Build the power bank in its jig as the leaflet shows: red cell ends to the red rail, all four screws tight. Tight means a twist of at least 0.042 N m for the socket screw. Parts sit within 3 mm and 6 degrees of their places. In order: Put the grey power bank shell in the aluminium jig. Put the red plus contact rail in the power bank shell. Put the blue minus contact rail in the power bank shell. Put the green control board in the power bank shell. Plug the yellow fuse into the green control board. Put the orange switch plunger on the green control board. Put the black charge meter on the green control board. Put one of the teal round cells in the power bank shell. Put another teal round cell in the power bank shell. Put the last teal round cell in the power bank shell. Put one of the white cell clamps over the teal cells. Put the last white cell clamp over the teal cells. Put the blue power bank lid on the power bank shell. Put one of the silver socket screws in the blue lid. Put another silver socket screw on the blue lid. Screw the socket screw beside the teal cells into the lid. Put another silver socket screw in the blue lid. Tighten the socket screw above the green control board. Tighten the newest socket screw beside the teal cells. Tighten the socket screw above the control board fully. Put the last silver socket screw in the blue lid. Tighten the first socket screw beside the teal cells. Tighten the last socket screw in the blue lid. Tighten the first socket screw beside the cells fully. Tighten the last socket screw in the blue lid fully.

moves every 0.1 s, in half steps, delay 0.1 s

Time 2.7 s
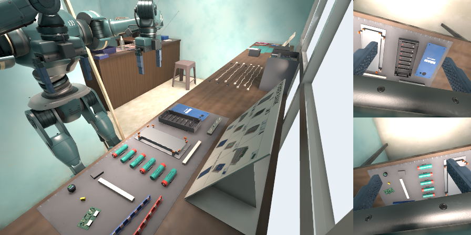C534 R417555369498600504550498586110e363524324 L467558431495600505547498588110e466515503

hold
B504502500
B514505499
B529510497
B542515496
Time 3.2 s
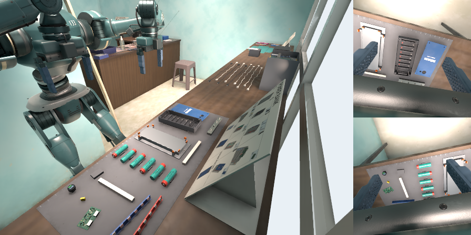C534 R422554368499600503551498586110e368524323 L472557430495600505547498588110e472515502

B552519496
B557521495
B557521495
B552520495
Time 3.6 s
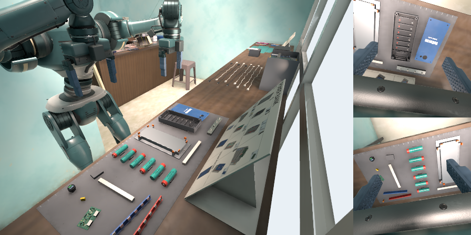C534 R446555363498600504552498585110e390524319 L497558424495600505548498588110e497515496

B544517496
B533512497
B518507499
hold
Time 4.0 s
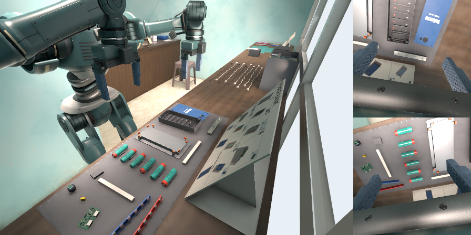C534 R461555360498600504553498585110e405524316 L513558420495600505549498587110e513515492

hold
hold
hold
hold
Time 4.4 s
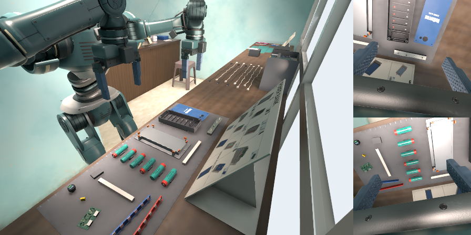C534 R460555360498600504552498585110e405524316 L512558420495600505549498587110e512515493

hold
hold
hold
L490510493500498500490
L475522487500496500500
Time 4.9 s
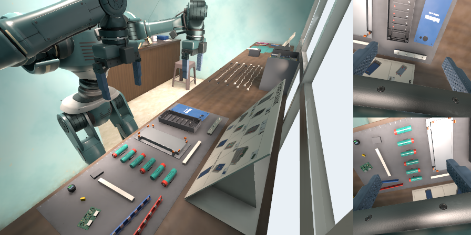C534 R460555360498600504553498585110e405524316 L511558420495600505548498588108e513516492

L456546475500494500500
L449564469500492500500
L457578473
L472584483500496500500
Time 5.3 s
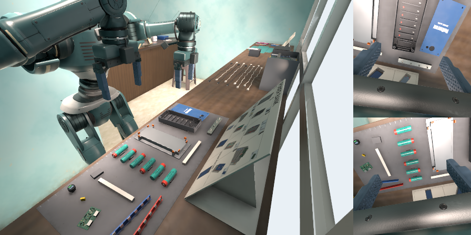C534 R460555360498600504553498585110e405524316 L502571414495600505544498590100e514520487

L488586494
L497586500
L500586503
L498586501
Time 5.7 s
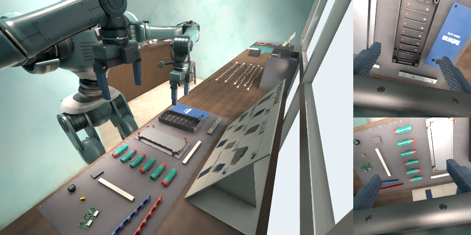C534 R460555360498600504553498585110e405524316 L500589414495600505544498590100e514529486

L500580500e499534498
L500572500e498528494
L501552502
L500532500
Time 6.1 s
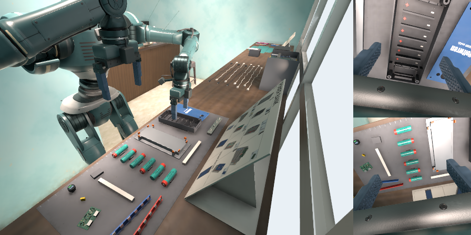C534 R460555360498600504553498585110e405524316 L500604414495600505544498590100e514536485

L500514500
hold
hold
L499502498
L498506497
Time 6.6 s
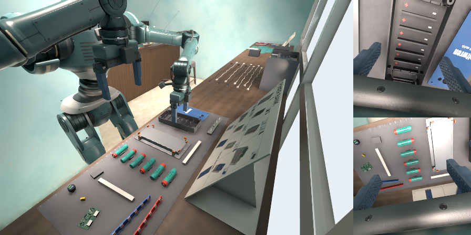C534 R460555360498600504553498585110e405524316 L500606414495600505543498590100e513537485

L498516497
L497524500
L498524501
L500518500
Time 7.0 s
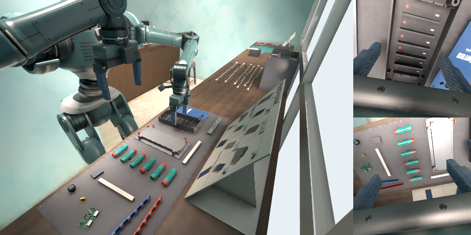C534 R460555360498600504553498585110e405524316 L500610413495600505543498590100e513539484

L499512498
L499508498
hold
hold
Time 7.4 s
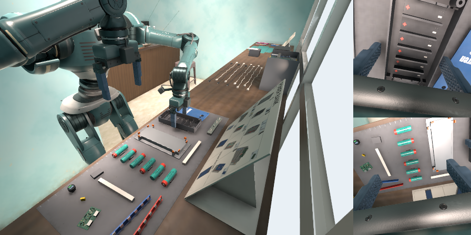C534 R460555360498600504553498585110e405524316 L500612413495600505544498590100e513540484

L501500502498500501479
hold
L500500500
hold
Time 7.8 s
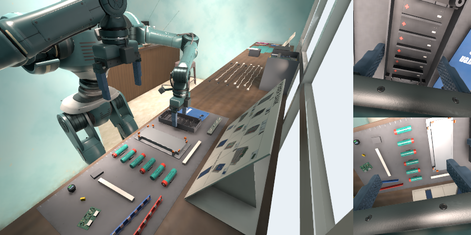C534 R460555360498600504553498585110e405524316 L500612413494600504543499590084e513540484

hold
hold
L500500500500500500494
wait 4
R503512488502510499460e486498495 L500486500
R510530470504522499460e469496489 L499474498
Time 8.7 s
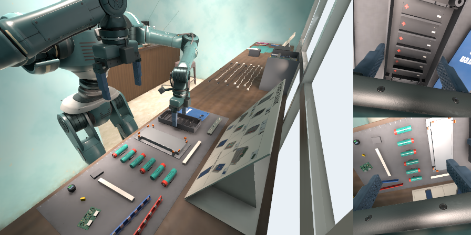C534 R461555359499600504554497584110e404523316 L500611413494600504544499590084e513539484

R518552444510542497460e456512485 L499464496
R528572421515562496500 L496466491502502499500
R538588398518580497500 L486480475
R547596384522590499500 L476494455500504500500
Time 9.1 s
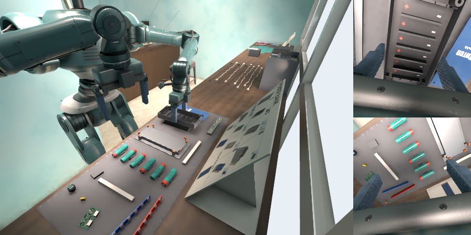C534 R466569344504599514584490554105e395529313 L498605411495600505544498590084e513537482

R552600373524596502460 L462500431
R550600371525594503460 L452498413500504500500
R550600377526592508460 L447498410500506500500
R547598389526584508462 L452500421500506500500
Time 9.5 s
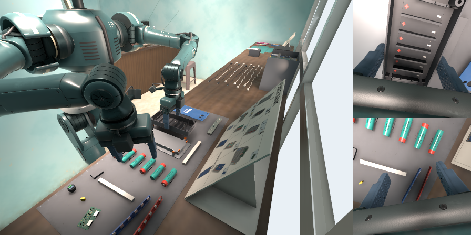C534 R475591318513596526599490487069e394538314 L489605395495600505547498588084e510538465

R536592412522568509500 L466500443
R524582436515548506500 L479500463497502500500
R515562466508528504500 L491498482
R508540487503512500500
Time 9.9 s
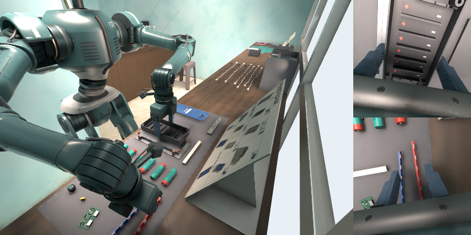C534 R479608304519593532587499451040e403545318 L484605386495600505549498587084e507539456

R503518498
hold
hold
R501508502500500500482 L496500491
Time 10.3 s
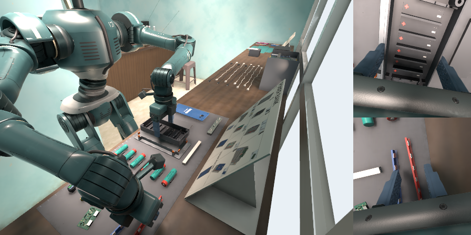C534 R480610304520593532587499450040e404546318 L484605386495600504549499587084e507539456

R503516500 L490500480
R502518499 L489502478
R500516497 L490504483
R500512500 L494508492
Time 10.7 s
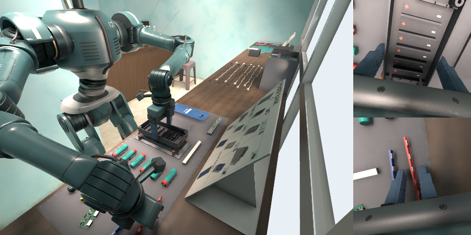C534 R480614304520593532587499450022e405548319 L482605382495600505549498587084e505539452

L498512497
L500514500
L501512502
L503510500
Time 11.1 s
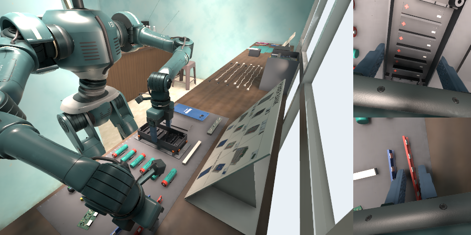C534 R480614304520593532587499450022e405548319 L482608382495600504549499587084e504541451

L503506500
R500502500
L501502502
R500500500500500500478
